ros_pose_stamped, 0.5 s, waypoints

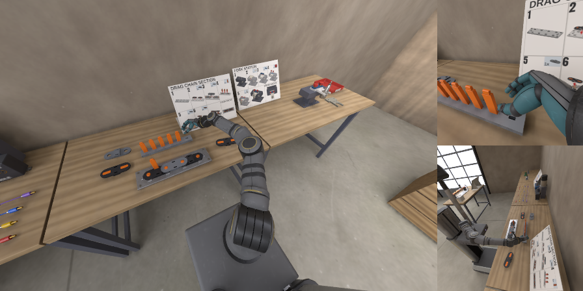R 688 28 83, -1 77 -63, 100 1 0, 26, tips 13 20 105, 18 58 106, 3 58 106. Base. Head -26 49. Camera 11 124 686, 59 -29 -75, -44 -90 0
pose: {position: {x: 0.6878, y: 0.0279, z: 0.0830}, orientation: {x: -0.638, y: -0.641, z: -0.300, w: 0.305}}
gripper: {position: 0.0257}
thumb: {thumb_x: 0.0129, thumb_y: 0.0200, thumb_z: 0.1049}
index: {index_x: 0.0176, index_y: 0.0585, index_z: 0.1055}
middle: {middle_x: 0.0030, middle_y: 0.0583, middle_z: 0.1058}
base: {forward: 0.0000, left: 0.0000, turn_left: 0.000}
head: {pan: -0.450, tilt: 0.849}

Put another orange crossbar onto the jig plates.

pose: {position: {x: 0.6883, y: 0.0474, z: 0.0734}, orientation: {x: -0.636, y: -0.643, z: -0.301, w: 0.303}}
gripper: {position: 0.0199}
thumb: {thumb_x: 0.0129, thumb_y: 0.0240, thumb_z: 0.1039}
index: {index_x: 0.0176, index_y: 0.0565, index_z: 0.1045}
middle: {middle_x: 0.0030, middle_y: 0.0563, middle_z: 0.1048}
base: {forward: -0.0002, left: -0.0006, turn_left: 0.000}
head: {pan: -0.448, tilt: 0.849}
